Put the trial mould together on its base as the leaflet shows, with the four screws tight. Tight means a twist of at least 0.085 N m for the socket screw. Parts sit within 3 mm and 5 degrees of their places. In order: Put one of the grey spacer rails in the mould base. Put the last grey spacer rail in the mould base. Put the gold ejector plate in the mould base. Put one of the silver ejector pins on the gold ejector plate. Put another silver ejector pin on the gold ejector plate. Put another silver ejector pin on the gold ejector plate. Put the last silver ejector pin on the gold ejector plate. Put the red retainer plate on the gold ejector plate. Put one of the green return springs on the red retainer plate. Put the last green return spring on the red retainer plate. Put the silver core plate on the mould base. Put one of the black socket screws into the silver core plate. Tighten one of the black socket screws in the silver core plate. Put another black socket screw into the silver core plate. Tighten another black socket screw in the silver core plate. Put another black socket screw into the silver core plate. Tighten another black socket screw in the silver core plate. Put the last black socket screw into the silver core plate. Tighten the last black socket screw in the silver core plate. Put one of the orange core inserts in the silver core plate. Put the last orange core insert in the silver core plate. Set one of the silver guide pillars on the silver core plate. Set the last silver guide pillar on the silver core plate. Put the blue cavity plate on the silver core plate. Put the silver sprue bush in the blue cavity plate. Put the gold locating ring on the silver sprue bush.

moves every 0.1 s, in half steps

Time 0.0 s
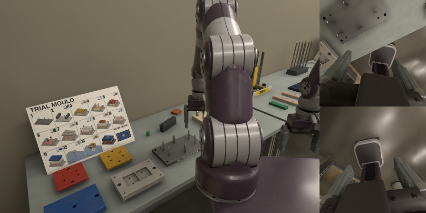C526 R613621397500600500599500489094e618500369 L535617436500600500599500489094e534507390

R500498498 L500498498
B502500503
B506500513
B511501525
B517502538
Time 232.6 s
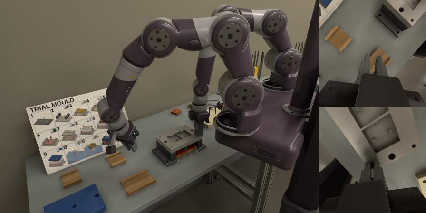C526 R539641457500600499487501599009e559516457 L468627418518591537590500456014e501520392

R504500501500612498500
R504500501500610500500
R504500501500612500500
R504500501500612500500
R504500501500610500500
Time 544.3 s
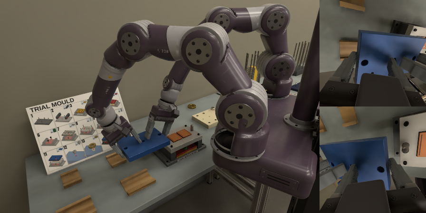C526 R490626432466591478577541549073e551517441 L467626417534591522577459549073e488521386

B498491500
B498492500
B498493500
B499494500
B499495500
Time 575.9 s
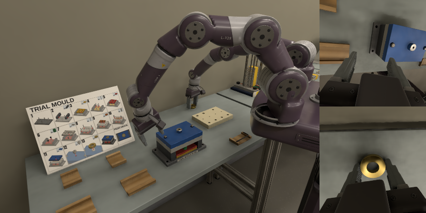C526 R547660569494600506574501567056e589561525 L488624429517594531582469549072e525518403

R502472500
R502462498
R499454482500498498500
R492448462500496498500
R489442447500494500500
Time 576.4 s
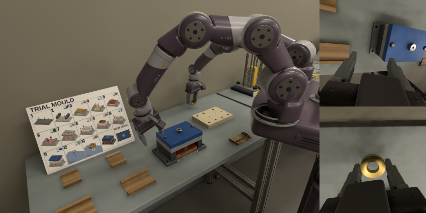C526 R546651566494600507574500568056e588550523 L488623429517594531582469549072e525518403

R487440437498494500500
R484446430498494500500
R481452426498494500500
R480464419498494500500
R478472415498494500500
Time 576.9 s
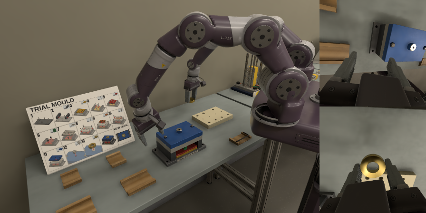C526 R541638546494600506570500572056e585534513 L488623429517594531582469548072e525518403

R479476411500494500500
R479480411500494500500
R479480411498494500500
R479478411498494500500
R479476411498494500500
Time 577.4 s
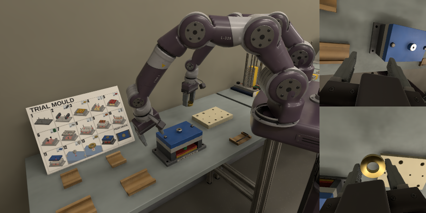C526 R535633523493600506566500575056e582525500 L488624429517594531582469548072e525518403

R477476411500494500500
R477476413500494500500
R477478413498494500500
R477480413498494500500
R478480415498494502500
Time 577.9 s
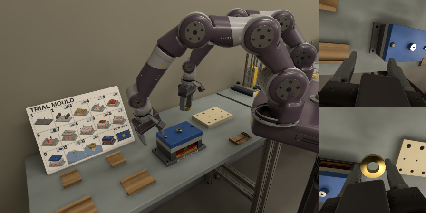C526 R528628500494600505562500579056e579521486 L488624429517594531582469548072e525518403

R479486413500494502500
R481496411500494500500
R479500411498494500500
R479500411498494500500
R479498411498494502500
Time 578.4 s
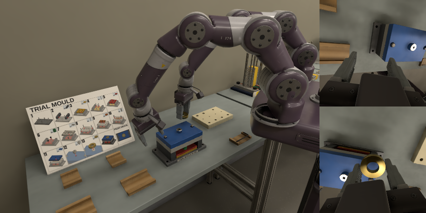C526 R522627477494600505558500582056e576521473 L488624429517594531582469549072e525518403

R481498413500494502500
R481500422500494502500
R485506432498494500500
R489508447498494500500
R493508460500494502500
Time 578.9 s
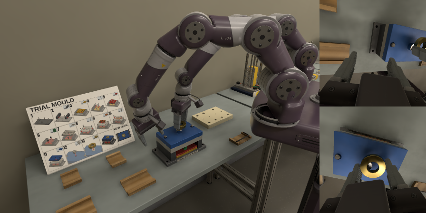C526 R517629459493600504553500585056e574525462 L488624429517594531582469548072e525518403

R496506475500496502500
R497502485
R499498494
hold
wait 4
R504498503
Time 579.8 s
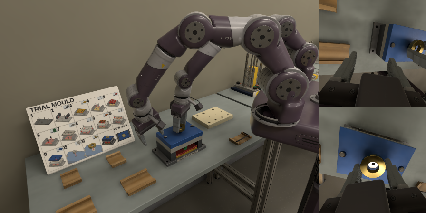C526 R517630456493600504552500585056e573527460 L488624429517594531582469548072e525518403

hold
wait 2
R504498501
R504502501
R504504501
R504504501
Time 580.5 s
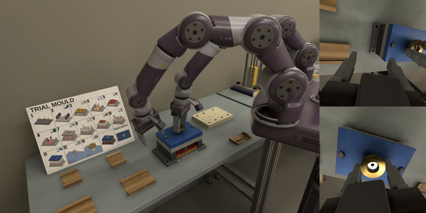C526 R517631456493600504552500585056e573527460 L488624429517594531582469548072e525518403

R504504501
R504504501
R504504501
hold
hold
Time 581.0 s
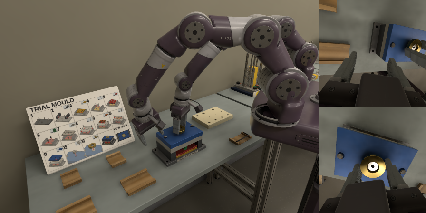C526 R517632456493600504552500585056e573528460 L488624429517594531582469548072e525518403

hold
R504502501
R504508501
R504508501
R504506501
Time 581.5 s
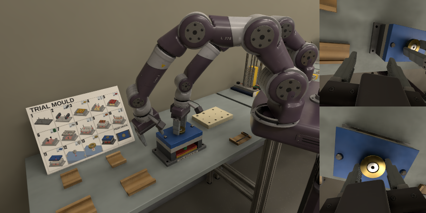C526 R517634456493600504552500585056e572529460 L488624429517594531582469548072e525518403

R504504501
R504504501
hold
hold
hold
R504504501500500500519
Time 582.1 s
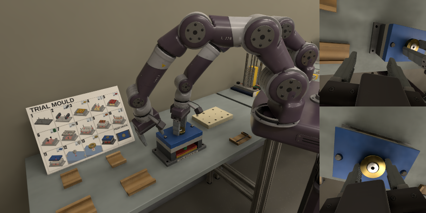C526 R517634456493600504552500585056e572530460 L488624429517594531582469548072e525518403

R504502501
hold
R502492500
R504482499
R504470499
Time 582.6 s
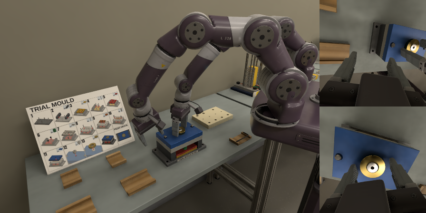C526 R517633456493600504552500585075e572529460 L488624429517594531582469548072e525518403

R504456501
R508446503
R531444518
R559446533e547440520 Le496502499
R584458541
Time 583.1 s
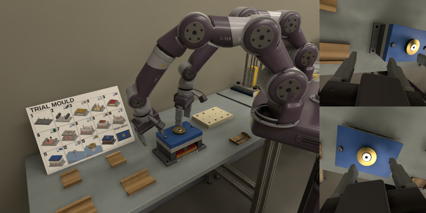C526 R522621460492600504552500585075e579517463 L488624429517593531582469548072e524518403

R600470544
R603482549
R599492548
R588498542
R573500533500500498500
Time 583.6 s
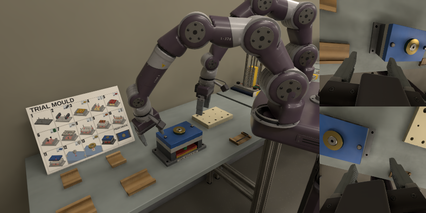C526 R547617471492600504552501585075e594504469 L488623429517593531582469548072e524518403

R553498523
R536498516
R519498509
hold
hold
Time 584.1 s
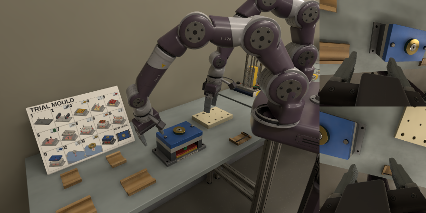C526 R554616475492600504552500585075e598502471 L488624429517594531582469548072e524518403

hold
R514492502 L501490484498498502500
R525484506 L498480463497498506500
R533480506 L497472447497498508500
R535480506 L497470435495500507500
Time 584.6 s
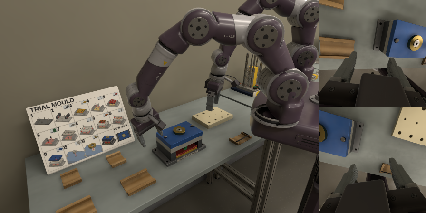C526 R558614476492600504552500585075e602499471 L487620422513594530582473550072e526515400

R537480507 L494470432495500505500
R537480507 L491470435495498505500
R533480508 L494474444495498505500
R529482507 L498480455495500505500
R519488505 L500488476
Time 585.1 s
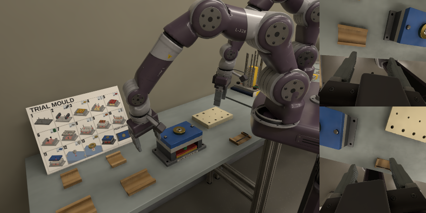C526 R567609477492600504552500585075e610494472 L485614407508596527583479551072e530510392

L501496492
hold
hold
hold
hold
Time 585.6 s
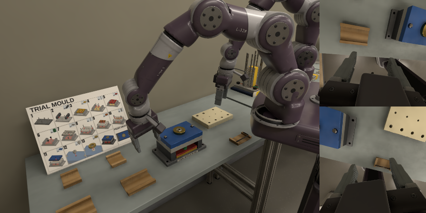C526 R567609478493600504552500585075e611494472 L484614406508596526583479551072e530510392

L506496501
hold
hold
hold
hold
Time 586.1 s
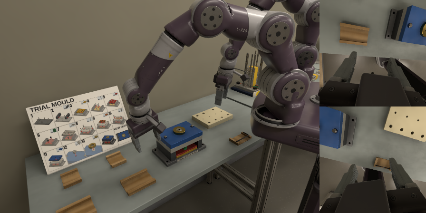C526 R567609478493600504552500585075e611494472 L485614406508596526583479551072e530510392

hold
hold
hold
hold
hold
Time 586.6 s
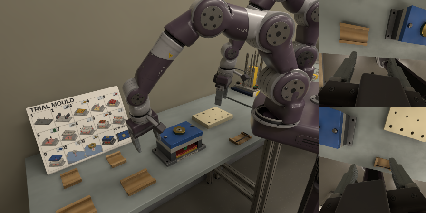C526 R567609478493600504552500585075e611494472 L485614406508596526583479551072e530510392

done
